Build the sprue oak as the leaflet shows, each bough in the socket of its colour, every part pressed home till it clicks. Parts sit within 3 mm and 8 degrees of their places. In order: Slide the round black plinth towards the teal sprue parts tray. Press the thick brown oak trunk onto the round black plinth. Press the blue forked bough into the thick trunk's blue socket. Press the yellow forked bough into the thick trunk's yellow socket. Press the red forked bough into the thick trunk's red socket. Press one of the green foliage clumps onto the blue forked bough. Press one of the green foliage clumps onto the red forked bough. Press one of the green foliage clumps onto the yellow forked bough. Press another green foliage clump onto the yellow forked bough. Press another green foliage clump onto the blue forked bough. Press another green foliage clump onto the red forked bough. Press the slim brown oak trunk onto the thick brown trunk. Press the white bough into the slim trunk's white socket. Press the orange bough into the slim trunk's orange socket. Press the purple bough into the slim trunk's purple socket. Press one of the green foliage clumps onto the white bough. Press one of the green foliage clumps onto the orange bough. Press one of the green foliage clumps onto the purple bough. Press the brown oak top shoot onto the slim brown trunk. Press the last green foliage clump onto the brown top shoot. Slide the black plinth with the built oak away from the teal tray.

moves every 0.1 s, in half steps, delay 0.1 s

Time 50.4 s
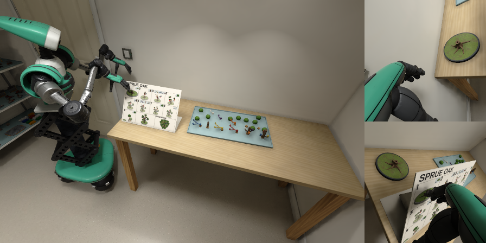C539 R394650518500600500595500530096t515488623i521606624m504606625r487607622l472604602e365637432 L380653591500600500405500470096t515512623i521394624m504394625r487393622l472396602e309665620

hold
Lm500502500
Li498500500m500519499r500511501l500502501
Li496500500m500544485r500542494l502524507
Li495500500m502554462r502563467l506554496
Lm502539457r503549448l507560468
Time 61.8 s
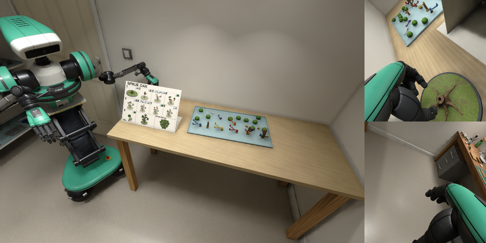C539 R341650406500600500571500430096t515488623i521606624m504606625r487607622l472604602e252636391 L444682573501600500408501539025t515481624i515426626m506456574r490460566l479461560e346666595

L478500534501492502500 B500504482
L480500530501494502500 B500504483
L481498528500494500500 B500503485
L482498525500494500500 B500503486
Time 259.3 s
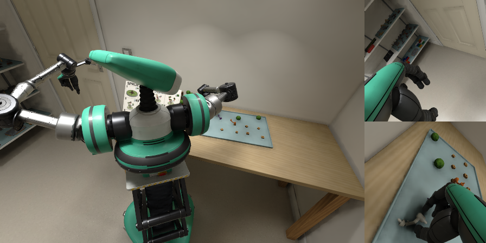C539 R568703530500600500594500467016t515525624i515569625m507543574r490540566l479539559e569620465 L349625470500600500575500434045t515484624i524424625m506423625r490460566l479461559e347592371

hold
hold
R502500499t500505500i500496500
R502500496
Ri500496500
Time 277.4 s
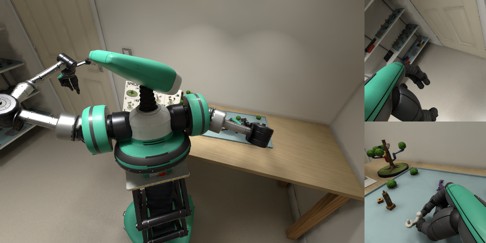C539 R580701482425566508495484599001t516534624i516557626m507544567r490542560l478540554e591631390 L349625470500600500575500434045t515484624i524424625m506423625r490460566l479461559e347592371

R501502502
R500504500
R500500500
Rt499507498
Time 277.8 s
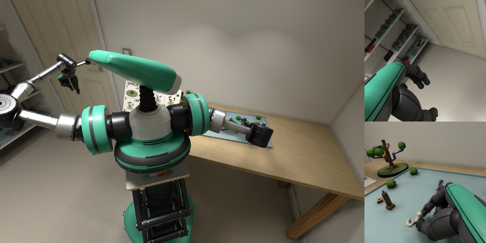C539 R580701482425566508495484599001t517534624i516557626m507544567r490542560l478540554e591631391 L349625470500600500575500434045t515484624i524424625m506423625r490460566l479461559e347592371

hold
hold
hold
hold
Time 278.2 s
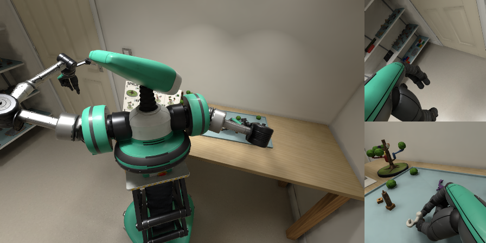C539 R580701482425566507495484599001t516534624i516557626m507544567r490542560l478540554e591631390 L349625470500600500575500434045t515484624i524424625m506423625r490460566l479461559e347592371

hold
R498500501
R497500500
hold
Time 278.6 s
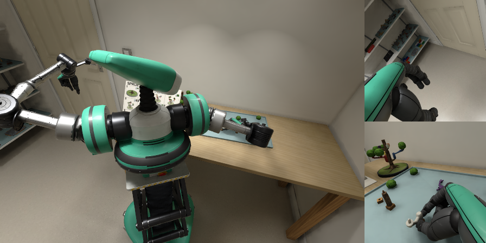C539 R580701482425566507495484599001t516534624i516557626m507544567r490542560l478540554e591631390 L349625470500600500575500434045t515484624i524424625m506423625r490460566l479461559e347592371

R500500500
hold
hold
hold
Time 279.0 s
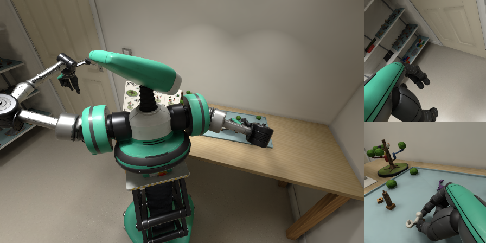C539 R580701482425566508495484599001t516534624i516557626m507544567r490542560l478540554e591631390 L349625470500600500575500434045t515484624i524424625m506423625r490460566l479461559e347592371

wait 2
Rt500504499i501497499
Rt500501500i500499500
R500498500t500499500i500501500
Rt500498500i500501500
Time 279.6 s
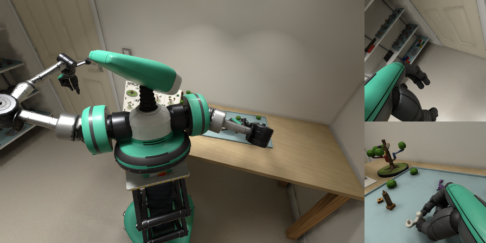C539 R580701482425566508495484599002t516534624i516558626m507544567r490542560l478540554e591631390 L349625470500600500575500434045t515484624i524424625m506423625r490460566l479461559e347592371

Rt500498500i500502500
Rt500497500i499503500
Rt500494500i499509500m500500502r500500502l500500501
Rt500496500i499507499m500499504r500498503l500500502
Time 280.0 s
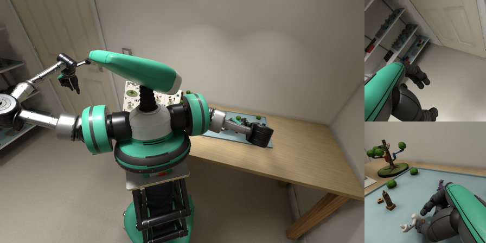C539 R580701482425566507495484599006t516531624i516559626m507545567r490542560l478540554e591631390 L349625470500600500575500434045t515484624i524424625m506423625r490460566l479461559e347592371

Rm499499505r500499504l500500503
Rr500499503l500500502
Rm500500502r500500502l500500502
Rm500500502r500500502
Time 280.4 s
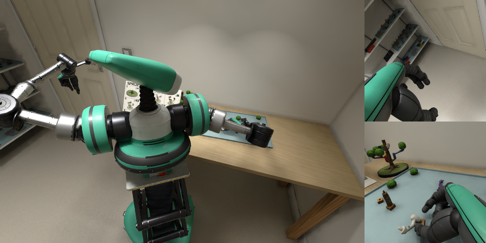C539 R580701482425566508495484599013t516527624i515566625m506543573r490540565l478540558e591631390 L349625470500600500575500434045t515484624i524424625m506423625r490460566l479461559e347592371

R507500499l501500501
R523500497499498498500
R536496497500490490500l501499501
R539492498503474468500
R530484499505460451500
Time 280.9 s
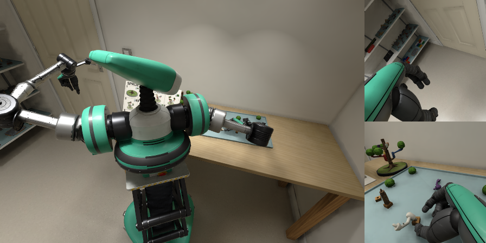C539 R584701482427568506493484598013t516527624i515567625m506543574r490540566l479540559e591631392 L349625470500600500575500434045t515484624i524424625m506423625r490460566l479461559e347592371

R513474500509454443500e506460508
R493468501514452443500
R479468499518452445500
R470472498522452447500
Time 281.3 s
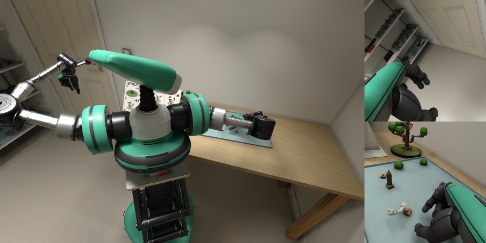C539 R589697481458590493458487590013t516527624i515567625m506543574r490540566l479539559e593623394 L349625470499600500575500434045t515484624i524424625m506423625r490460566l479461559e347592371

R466474499526454449500e491478466
R463476498532454453500
R462478497536454455500
R464482495538454461500
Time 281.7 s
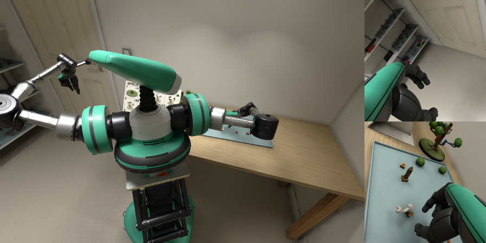C539 R583692481494600503428494569013t516527624i515567625m506543574r490540566l479539559e591618388 L349626470500600500575500434045t515484624i524424625m506423625r490460566l479461559e347592371

R468496495535460467500
R475508497528470478500e488518469
R487508500514484489500
hold
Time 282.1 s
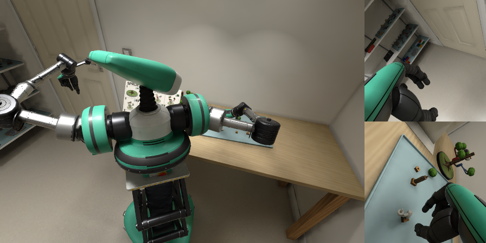C539 R577691481515594530410500543013t516527624i515567625m506543574r490540566l479539559e588618380 L349625470500600500575500434045t515484624i524424625m506423625r490460566l479461559e347592371

R500500500
hold
R500492500t500498500i500502500
R502474499497500502500
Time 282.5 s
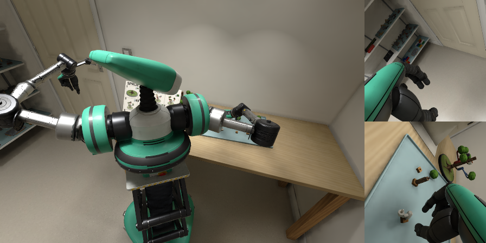C539 R577691481515594530410500543013t516527624i515567625m506543574r490540566l479539559e589618380 L349625470500600500575500434045t515484624i524424625m506423625r490460566l479461559e347592371

R503452500488500507500i500501500
R502426503473500514500e512478531
R503410508462500519500e518478549
R505408509461500518500e518482559
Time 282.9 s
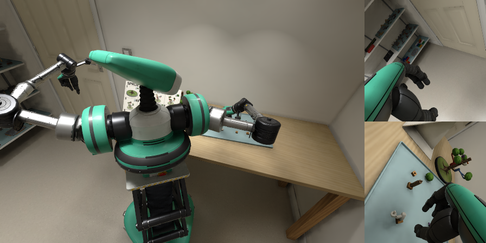C539 R577682481510597522410500543015t516525624i515568625m506543574r490540566l479539559e589616383 L349625470500600500575500434045t515484624i524424625m506423625r490460566l479461559e347592371

R505426506467500516500
R501458502
hold
hold
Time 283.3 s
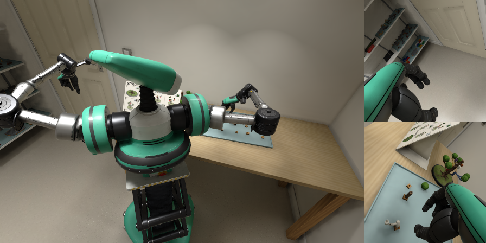C539 R578667482500600501410499543015t516525624i515568625m506543574r490540566l479539559e592613392 L349626470500600500575500434045t515484624i524424625m506423625r490460566l479461559e347592371

hold
hold
hold
R501502502
hold
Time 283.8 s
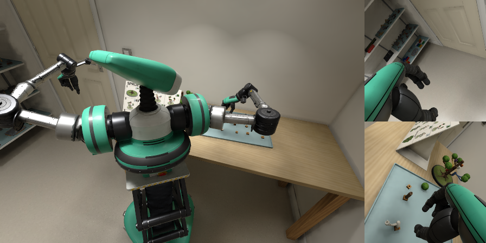C539 R578667481500600501410500543015t516525624i515568625m506543574r490540566l479539559e592613392 L349625470500600500575500434045t515484624i524424625m506423625r490460566l479461559e347592371

hold
R500500500
hold
R499502498
R485512484503488488500
R467528465509472470500
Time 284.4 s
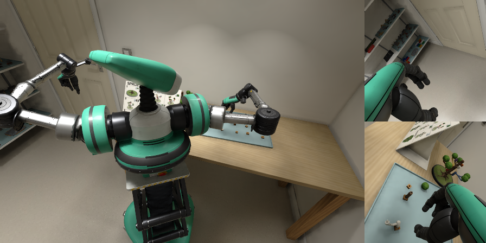C539 R577669481502600501409502540015t515525624i515568625m506543574r490540566l479539559e592612391 L349625470499600500575500434045t515484624i524424625m506423625r490460566l479461559e347592371

R456540453515460458500
R456546453520456454500e483488452
R465556461524454456500
R476564473528454458500
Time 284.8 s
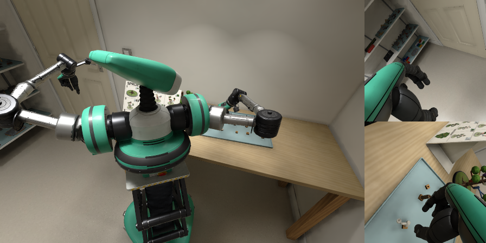C539 R570678472530593520405528514015t515525624i515568625m506543574r490540566l479539559e589609382 L349625470500600500575500434045t515484624i524424625m506423625r490460566l479461559e347592371

R490568487532456463500
R501566502533458467500e492498483
R510554513526466475500e500506497
R514542517519476482500
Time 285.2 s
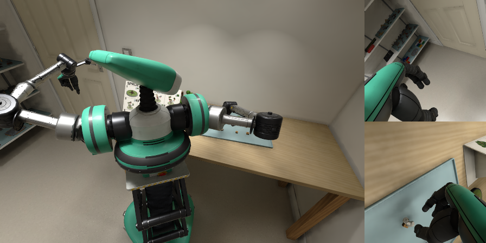C539 R569690472541579546412547497015t516525624i515568625m506543574r490540566l479539559e587608379 L349625470500600500575500434045t515484624i524424625m506423625r490460566l479461559e347592371

R511524514511488491500
hold
hold
hold
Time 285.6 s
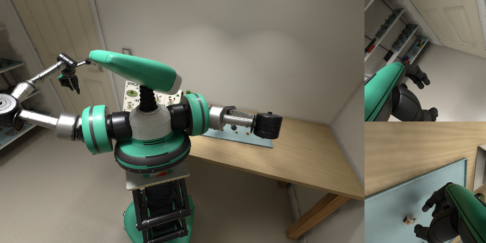C539 R571694475541573554415553493015t516525624i515568625m506543574r490540566l479539559e588608380 L349625470500600500575500434045t515484624i524424625m506423625r490460566l479461559e347592371

hold
R500500500
hold
R500498500
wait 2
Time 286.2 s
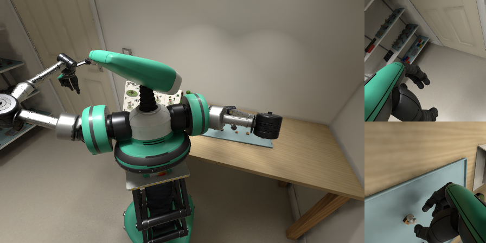C539 R571694475541573554415552494015t516525624i515568625m506543574r490540566l479539559e588608380 L349625470500600500575500434045t515484624i524424625m506423625r490460566l479461559e347592371

hold
R508512507500498497500
R514522512500496497500
R516526518
R514522517502498499500
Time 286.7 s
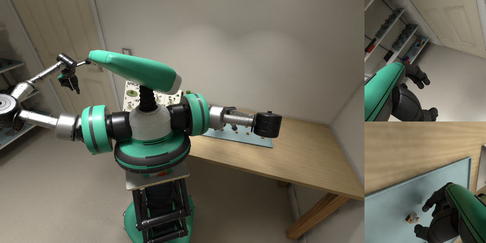C539 R573697477541573555416554492015t516525624i515568625m506543574r490540566l479539559e589609384 L349625470500600500575500434045t515484624i524424625m506423625r490460566l479461559e347592371

R510516513
R506510508
R504506505
hold
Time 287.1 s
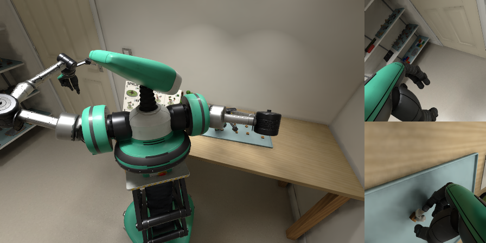C539 R575700479541572556416554492015t516525624i515568625m506543574r490540566l479539559e590610386 L349625470500600500575500434045t515484624i524424625m506423625r490460566l479461559e347592371

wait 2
R500498500t500506500i500496500
R500496500
Ri500496500
Rt499504500i500495500
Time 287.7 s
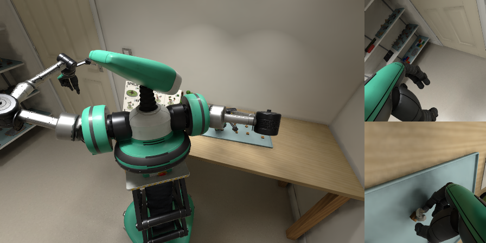C539 R575700480541572556416554492010t516529625i515565625m506543574r490540566l479539559e590610386 L349625470500600500575500434045t515484624i524424625m506423625r490460566l479461559e347592371

Rt499504500
Rt499504500i500495500
Rt500505500i500495500
Rt500505500i500495500
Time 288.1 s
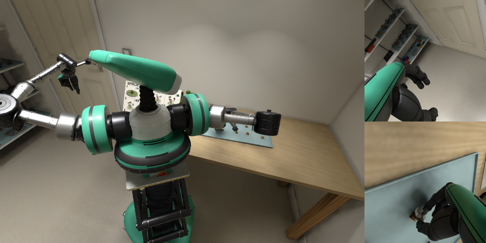C539 R575700479541572556416554492003t515534625i516561626m506543574r490540566l479539559e590610386 L349625470500600500575500434045t515484624i524424625m506423625r490460566l479461559e347592371

Rt501503499i501496499
Rt501507497i501492497m500500498r500500498l500500498
Rt502512495i502489495m500500497r500500497
Rm500500497r500500497l501500497
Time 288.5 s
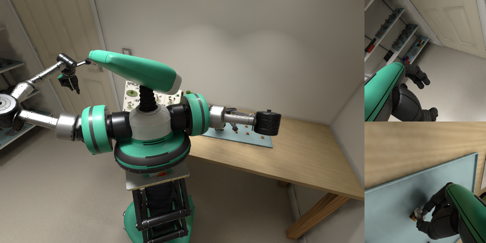C539 R575699479541572556416554492001t515535625i516559626m506544574r490540566l479539559e590610386 L349625470500600500575500434045t515484624i524424625m506423625r490460566l479461559e347592371

Rt501512496i502489496m500500497r500500497
Rm500500497r500500497l501501498
R500496500t501511497m500500497r500500497l500500498
R500478500
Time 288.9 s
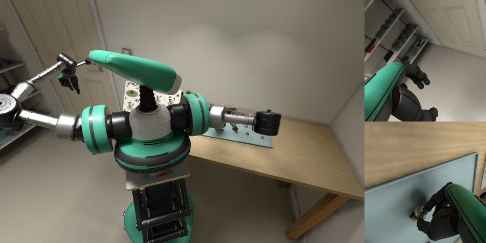C539 R575700479541572556416554492000t515536624i516559625m506544569r490540561l479540555e590610386 L349625470500600500575500434045t515484624i524424625m506423625r490460566l479461559e347592371

R496460505498498501500m500500497r500500497l500500498e496498488
R477446526495490506500e503510508
R453440554491482512500m500500497r500501498l500501498e516518543
R432442578488476517500e525524584
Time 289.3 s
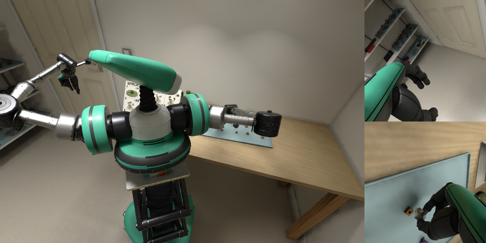C539 R573693481539573556416553489000t515536624i516559625m506544566r490540559l479540553e590610385 L349625470500600500575500434045t515484624i524424625m506423625r490460566l479461559e347592371

R418448594486472518500m500500497r500501499l500501499e524526618
R412452599484468518500e515526640
R409454598482466519500m500501498r499501499l500501499e501524648
R411452600482464519500
